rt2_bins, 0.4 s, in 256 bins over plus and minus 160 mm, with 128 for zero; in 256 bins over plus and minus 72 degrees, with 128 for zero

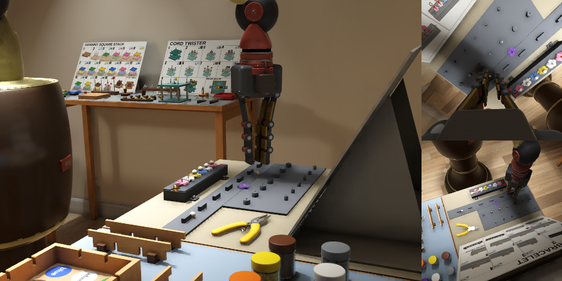R 635 -82 51, -1 0 -100, -88 -47 1, 15. Camera 636 -1063 287, -9 97 -21, 100 9 -2

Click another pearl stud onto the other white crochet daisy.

0 131 129 123 128 128 121 226
